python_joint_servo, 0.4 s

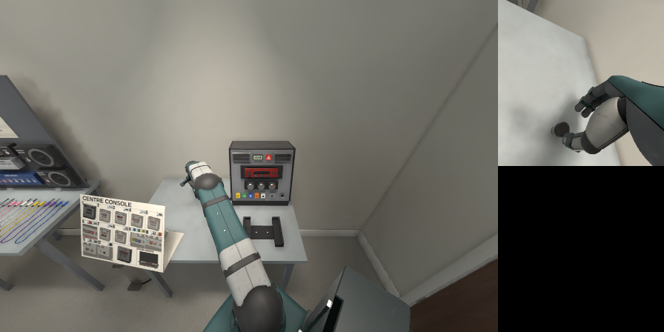R joints 22 66 52 30 -15, 757 -269 77, -12 -11 -99, 98 -17 -10, 40, tips 15 20 124, 21 74 125, 4 75 125. Torso joints 600. Base. Head -50 36. Camera -4 106 808, 52 -62 -58, -77 -64 0
arm.servo_j([0.376, 1.146, 0.911, 0.530, -0.254])
arm.gripper.move(0.040)
arm.move_thumb(0.015, 0.020, 0.124)
arm.move_index(0.021, 0.074, 0.125)
arm.move_middle(0.004, 0.075, 0.125)
torso.move(0.600)
base.move(0.000, 0.000, 0.000)
head.move(-0.872, 0.622)

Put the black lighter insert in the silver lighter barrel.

arm.servo_j([0.378, 1.157, 0.916, 0.514, -0.258])
arm.move_middle(0.004, 0.074, 0.125)
head.move(-0.874, 0.622)
